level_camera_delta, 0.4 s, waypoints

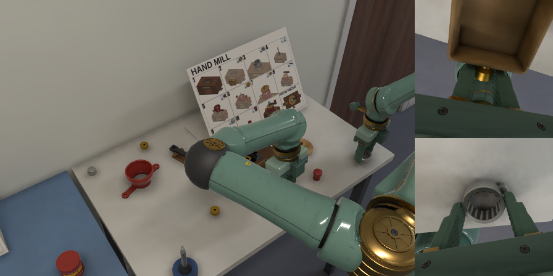R 476 905 875, 0 100 0, 75 0 66, 52. L 194 829 670, 10 99 -13, 75 1 66, 21. Base. Camera 1731, -2 69 73, 100 2 0

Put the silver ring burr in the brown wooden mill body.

R500500500500500500490 L518548514494495493479
